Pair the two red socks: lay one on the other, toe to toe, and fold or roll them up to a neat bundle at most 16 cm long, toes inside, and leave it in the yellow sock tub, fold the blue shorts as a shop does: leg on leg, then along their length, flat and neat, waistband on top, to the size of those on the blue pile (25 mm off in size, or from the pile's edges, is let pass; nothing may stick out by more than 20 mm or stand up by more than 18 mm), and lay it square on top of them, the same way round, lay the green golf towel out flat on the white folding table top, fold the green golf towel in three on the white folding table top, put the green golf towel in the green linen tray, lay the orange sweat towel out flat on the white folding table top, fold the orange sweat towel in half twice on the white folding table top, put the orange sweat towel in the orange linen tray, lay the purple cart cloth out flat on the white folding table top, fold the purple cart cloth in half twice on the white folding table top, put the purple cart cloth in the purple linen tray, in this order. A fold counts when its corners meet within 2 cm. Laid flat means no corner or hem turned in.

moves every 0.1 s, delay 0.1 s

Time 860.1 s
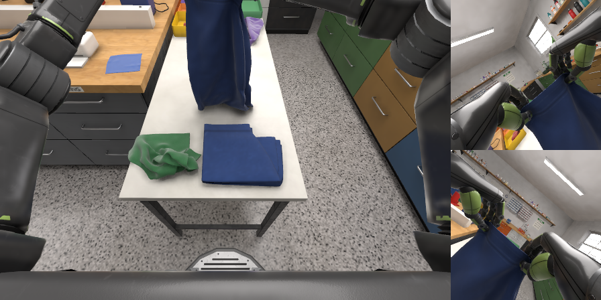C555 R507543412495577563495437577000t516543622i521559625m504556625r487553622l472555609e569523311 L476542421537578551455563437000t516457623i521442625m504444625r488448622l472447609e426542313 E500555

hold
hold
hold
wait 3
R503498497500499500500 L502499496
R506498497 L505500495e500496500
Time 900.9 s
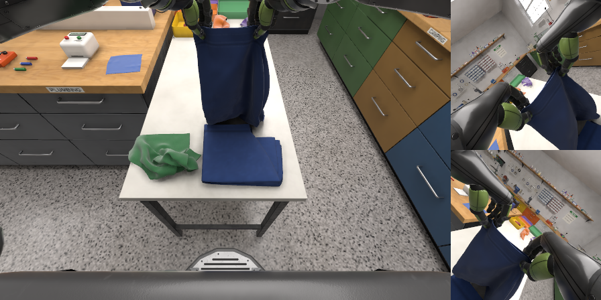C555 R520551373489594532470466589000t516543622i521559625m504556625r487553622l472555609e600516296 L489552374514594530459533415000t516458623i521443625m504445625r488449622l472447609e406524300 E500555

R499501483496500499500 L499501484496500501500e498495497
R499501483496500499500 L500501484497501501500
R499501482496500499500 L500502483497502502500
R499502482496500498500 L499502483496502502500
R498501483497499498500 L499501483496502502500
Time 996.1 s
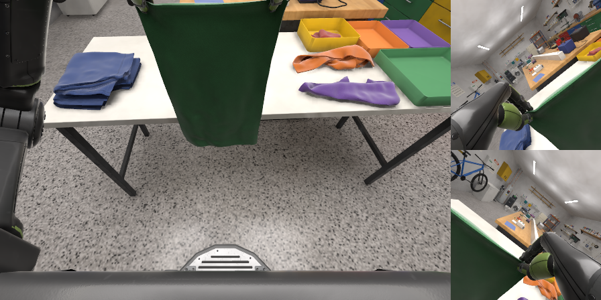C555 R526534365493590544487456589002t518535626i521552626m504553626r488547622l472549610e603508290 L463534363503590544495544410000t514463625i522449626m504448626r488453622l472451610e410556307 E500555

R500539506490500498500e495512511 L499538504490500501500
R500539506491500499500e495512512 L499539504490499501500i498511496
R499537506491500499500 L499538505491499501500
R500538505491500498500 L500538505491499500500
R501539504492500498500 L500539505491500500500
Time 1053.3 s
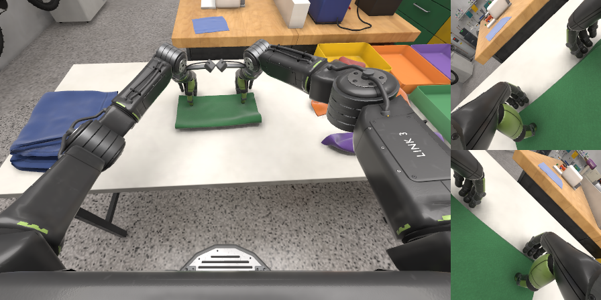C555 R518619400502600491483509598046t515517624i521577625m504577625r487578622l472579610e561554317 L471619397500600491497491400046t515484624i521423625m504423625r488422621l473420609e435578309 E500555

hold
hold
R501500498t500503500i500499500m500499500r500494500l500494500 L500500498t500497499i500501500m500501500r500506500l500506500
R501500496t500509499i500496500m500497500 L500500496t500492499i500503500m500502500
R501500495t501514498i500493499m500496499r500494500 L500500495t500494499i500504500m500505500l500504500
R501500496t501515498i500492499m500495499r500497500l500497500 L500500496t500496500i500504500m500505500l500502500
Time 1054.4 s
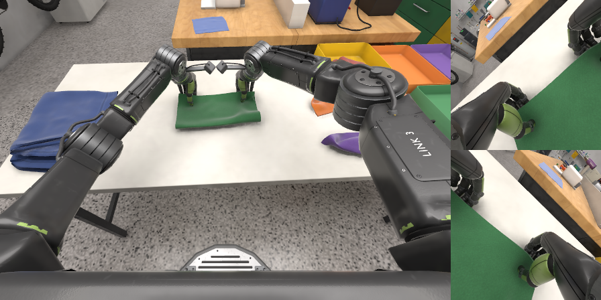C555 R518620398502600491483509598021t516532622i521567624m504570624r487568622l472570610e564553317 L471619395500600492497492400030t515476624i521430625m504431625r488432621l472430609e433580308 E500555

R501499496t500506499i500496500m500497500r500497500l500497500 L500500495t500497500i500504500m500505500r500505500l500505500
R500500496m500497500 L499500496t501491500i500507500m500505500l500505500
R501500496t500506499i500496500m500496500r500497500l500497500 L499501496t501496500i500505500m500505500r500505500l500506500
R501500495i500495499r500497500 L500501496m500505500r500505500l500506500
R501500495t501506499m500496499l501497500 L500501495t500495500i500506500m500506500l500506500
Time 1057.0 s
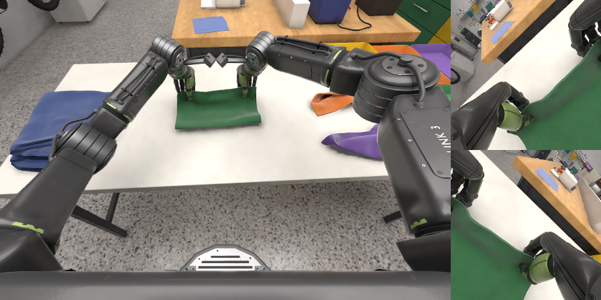C555 R518611394502600491483509598009t516537623i521561625m504561625r487557621l472559610e571547316 L471611391500600491498491400005t515465625i521443626m504447626r487452622l473451610e430579308 E500555

R501482491e505487499 L500481492
R502482489 L501481491
R502482488 L501481490
R501483488 L500483489
R501485489 L500485490
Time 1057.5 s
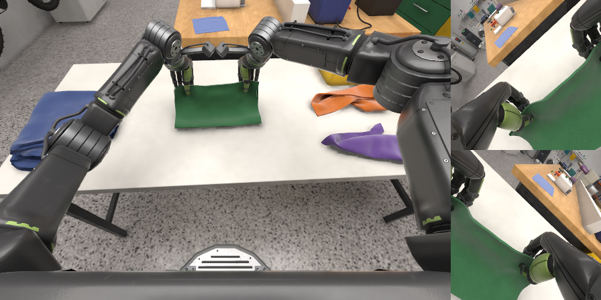C555 R519602389502600492483508598009t516537623i521561625m504561625r487557621l472559610e576540314 L471601387500600491498491400005t515465625i521443626m504447626r487452622l473451610e428577308 E500555

R501487490 L500488491
R501491491 L500491493
R501493494 L500493495
R500496496
R500498498 L500498498
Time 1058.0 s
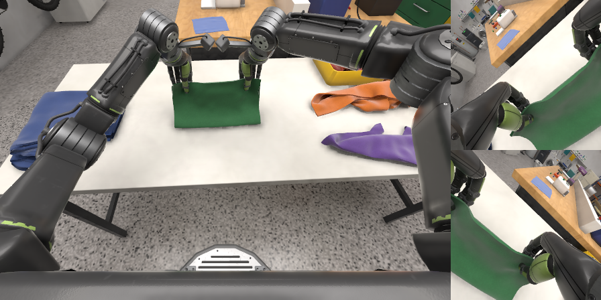C555 R519596385502600492484509598009t516537623i521561625m504561625r487557621l472559610e579537313 L471596383500600491498491400005t515465625i521443626m504447626r487452622l473451610e426576308 E500555

hold
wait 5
R500495496 L500495496
R501491493 L500490494
R501487491 L501486491501500500500
R501484489501500500500 L501483489
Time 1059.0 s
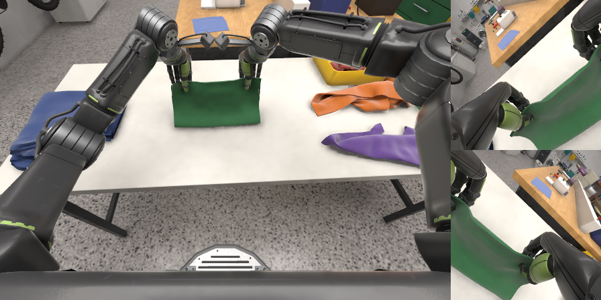C555 R519594383502600491483509598009t516537623i521561625m504561625r487557621l472559610e581535312 L471593381500600491498491400005t515465625i521443626m504447626r487452622l473451610e425575308 E500555

R501480488502500500500 L500481488502500501500
R500479488 L500480488
R500478490501500500500e504487496 L500479489501500500500e496491501
R500478491501500500500e503487496 L500478491501501500500
R500477492501500500500e503488496 L500477492502501500500
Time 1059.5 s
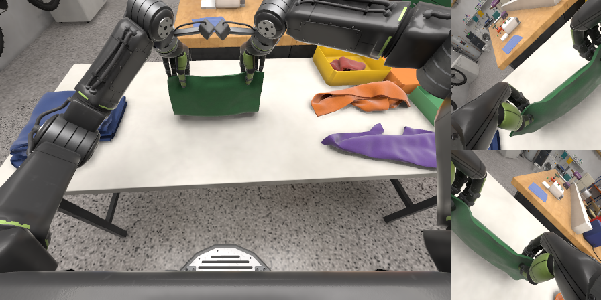C555 R519585378502600494483506598009t516537623i521561625m504561625r487557621l472559610e584530310 L471584376499600494498494400005t515465625i521443626m504447626r487452622l473451610e423573309 E500555

R501478493501500501500e503490496 L500478492
R501477494502500501500 L501477492501500500500
R501478493502500500500 L501477493502500500500
R501477494 L500477494
R500477495501500500500 L499477495501500500500
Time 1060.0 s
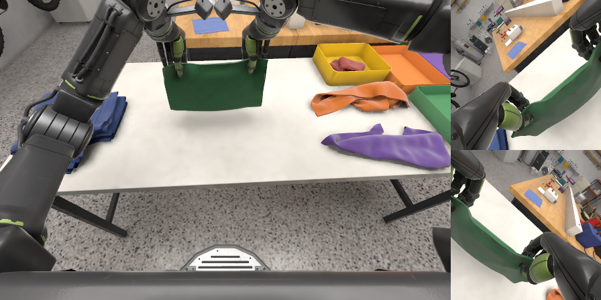C555 R519573375501600497483503599009t516537623i521561625m504561625r487557621l472559610e586524307 L472573372499600497497497400005t515465625i521443626m504447626r487452622l473451610e423568310 E500555

R500479496502500500500 L500479496501500500500
R500482497 L500482497502500500500i499512496
R501486498 L500486498e499490502
R500490498 L500490499e497489501
R500494498501500500500 L500495499
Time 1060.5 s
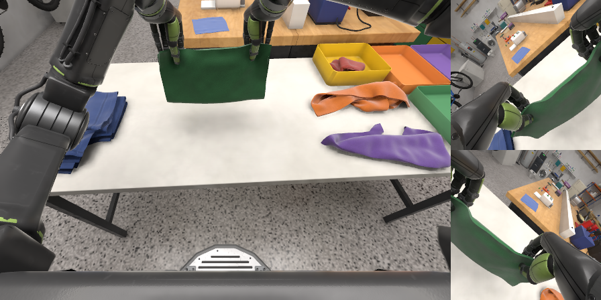C555 R519563373501600499483501599009t516537623i521561625m504561625r487557621l472559610e587520306 L472563371499600500497500400005t515465625i521443627m504447626r487452622l473451610e423562312 E500555

Ri500493498 Lm500507497
hold
hold
Rm500497499 Lt502481494
R500499499
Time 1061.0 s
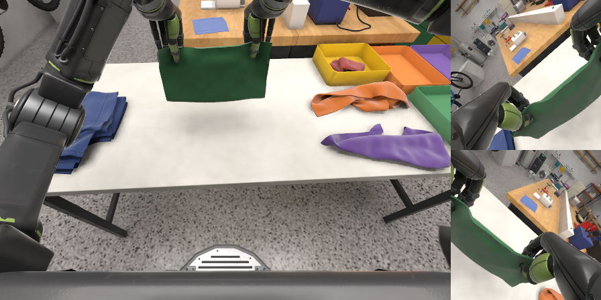C555 R519562373501600500483500599009t516537623i521561625m504561625r487557621l472559610e587520306 L472562371499600500497500400005t515465625i521444627m504447626r487452622l473451610e423561312 E500555

hold
hold
hold
hold
hold
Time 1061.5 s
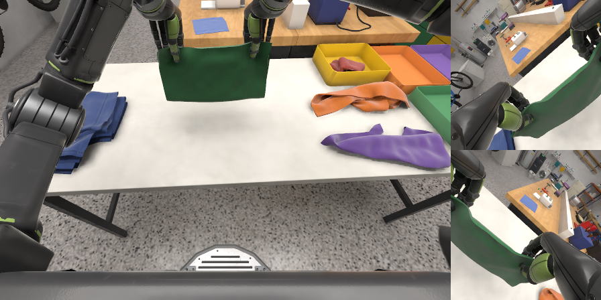C555 R519562373501600500483500599009t516537623i521561625m504561625r487557621l472559610e587520306 L472562371499600500497500400005t515465625i521443627m504447626r487452622l473451610e423561312 E500555

hold
hold
hold
hold
hold
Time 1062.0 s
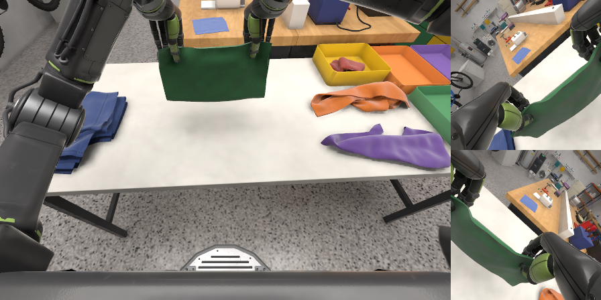C555 R519562373501600500483500599009t516537623i521561625m504561625r487557621l472559610e587520306 L472562371499600500497500400005t515465625i521443627m504447626r487452622l473451610e423561312 E500555

hold
hold
hold
hold
hold
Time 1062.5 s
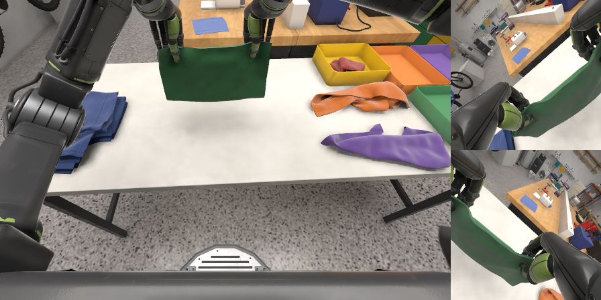C555 R519562373501600500483500599009t516537623i521561625m504561625r487557621l472559610e587520306 L472562371499600500497500400005t515465625i521443627m504447626r487452622l473451610e423561312 E500555

E499500
E486499
E461499
E429497
E398496
E373495
E355495
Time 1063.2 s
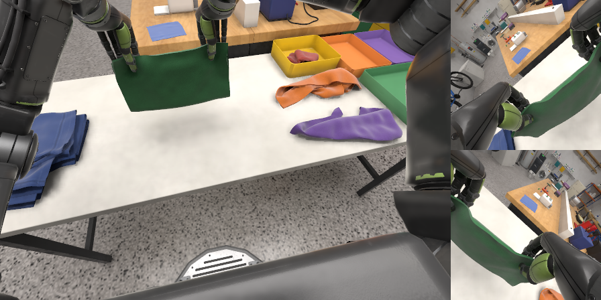C554 R474562371501600500453500588009t516537623i521561625m504561625r487557621l472559610e559520328 L430562354499600500529500404005t515465625i521443627m504447626r487452622l473451610e402561282 E481554

E346495
E348494
E359495
E380495
E408497
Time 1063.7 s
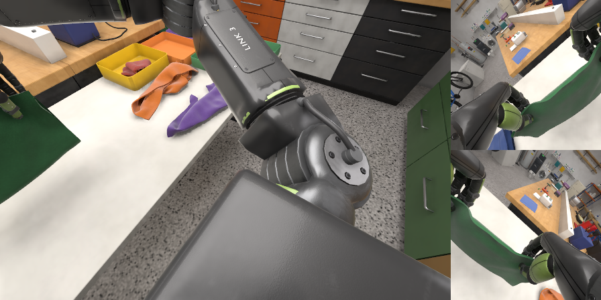C552 R383563308501600500404500527009t516537623i521561625m504561625r487557621l472559610e473520340 L365563264500600499589500455005t515465625i521443627m504447626r487452622l473451610e398561194 E435553

E441498
hold
hold
hold
hold
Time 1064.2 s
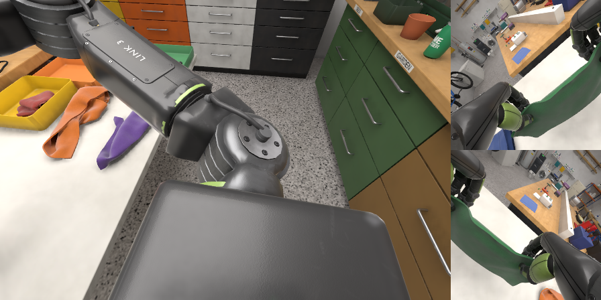C552 R368563274500600501400500501009t516537623i521561625m504561625r487557621l472559610e446521328 L361563227500600499598500480005t515465625i521443627m504447626r487452622l473451610e411562168 E420552

hold
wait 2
E510500
E531501
E561502
E593503
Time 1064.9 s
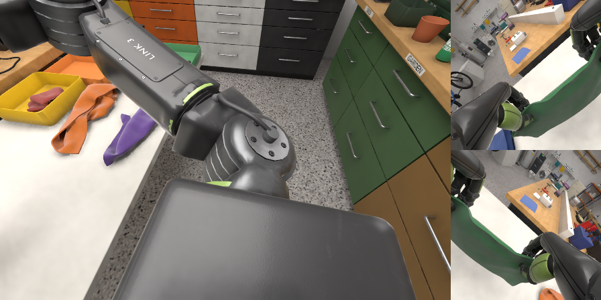C552 R371563283500600501400500508009t516537623i521561625m504561625r487557621l472559610e453521332 L361563236500600499596500473005t515465625i521443627m504447626r487452622l473451610e407562174 E424552

E621504
E641505
E652506
E654506
E646506
